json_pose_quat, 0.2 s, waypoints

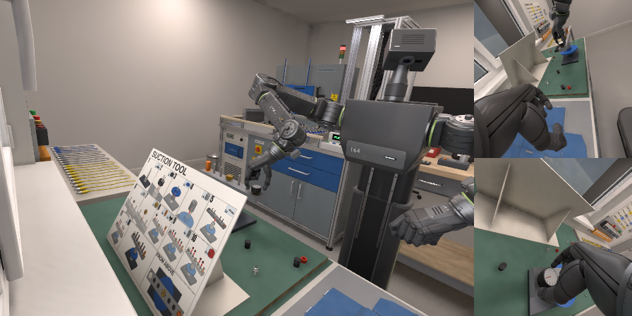R 502 -196 980, 1 0 -100, 79 -61 0, 26, tips 13 13 104, 13 66 105, 5 37 59, -9 34 52, -18 33 47. L 440 211 982, -21 -15 -96, -57 82 0, 17, tips 14 -19 90, 14 -60 92, 5 -37 62, -8 -34 55, -18 -33 50. Base. Camera 1056 289 1273, -66 -70 -27, -74 67 8
{"right": {"position": [0.502, -0.196, 0.980], "rotation": [0.002, 0.898, 0.440, 0.002], "gripper": 0.026, "thumb": [0.013, 0.013, 0.104], "index": [0.013, 0.066, 0.105], "middle": [0.005, 0.037, 0.059], "ring": [-0.009, 0.034, 0.052], "little": [-0.018, 0.033, 0.047]}, "left": {"position": [0.440, 0.211, 0.982], "rotation": [0.126, 0.298, -0.945, 0.042], "gripper": 0.017, "thumb": [0.014, -0.019, 0.090], "index": [0.014, -0.060, 0.092], "middle": [0.005, -0.037, 0.062], "ring": [-0.008, -0.034, 0.055], "little": [-0.018, -0.033, 0.050]}, "base": [0.000, 0.000, 0.000]}

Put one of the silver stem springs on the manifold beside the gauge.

{"right": {"rotation": [0.002, 0.898, 0.441, 0.002], "gripper": 0.025, "thumb": [0.013, 0.013, 0.105], "index": [0.012, 0.065, 0.105], "middle": [0.005, 0.036, 0.062], "ring": [-0.009, 0.034, 0.054], "little": [-0.018, 0.033, 0.048]}, "left": {"thumb": [0.013, -0.019, 0.091]}}
